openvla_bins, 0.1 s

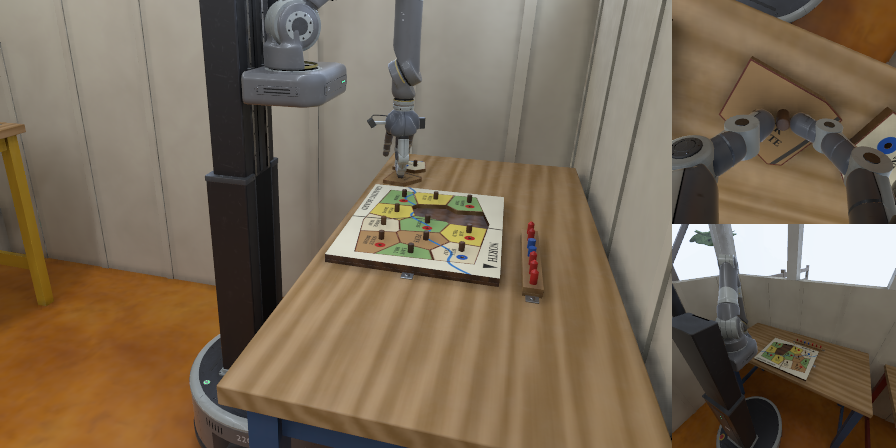R 191 -167 1622, -1 92 39, -1 -39 92, 13, tips 0 -21 176, 30 125 157, 0 16 178, -30 122 159. Base. Camera 517, 1 -92 -39

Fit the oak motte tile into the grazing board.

128 128 128 128 128 128 0 128 128 128 128 128 128 128 128 128 128 128 128 128 128 128
